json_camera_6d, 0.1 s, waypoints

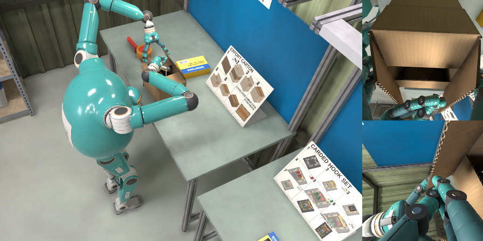R -101 -376 1933, 31 -59 74, -12 75 65, 0, tips 0 23 143, 12 23 157, -12 23 157. L -151 -382 1997, 20 89 41, 87 -35 34, 126, tips 0 81 143, 12 -75 146, -12 -70 147. Base. Camera 1571, 6 -62 -78
{"right": {"position": [-0.101, -0.376, 1.933], "rotation": [0.942, 0.295, -0.159, -0.124, 0.748, 0.652], "gripper": 0.000, "thumb": [0.000, 0.023, 0.143], "index": [0.012, 0.023, 0.157], "middle": [-0.012, 0.023, 0.157]}, "left": {"position": [-0.151, -0.382, 1.997], "rotation": [-0.446, -0.293, 0.846, 0.873, -0.349, 0.339], "gripper": 0.126, "thumb": [0.000, 0.081, 0.143], "index": [0.012, -0.075, 0.146], "middle": [-0.012, -0.070, 0.147]}, "base": [0.000, 0.000, 0.000]}

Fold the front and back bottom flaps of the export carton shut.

{"right": {"position": [-0.096, -0.375, 1.939], "rotation": [0.942, 0.295, -0.160, -0.123, 0.747, 0.653], "gripper": 0.000, "thumb": [0.000, 0.038, 0.132], "index": [0.012, 0.011, 0.156], "middle": [-0.012, 0.005, 0.154]}, "left": {"position": [-0.158, -0.375, 1.999], "rotation": [-0.446, -0.293, 0.846, 0.874, -0.346, 0.341], "gripper": 0.122, "thumb": [0.000, 0.075, 0.146], "index": [0.012, -0.074, 0.146], "middle": [-0.012, -0.075, 0.147]}, "base": [0.000, 0.000, 0.000]}
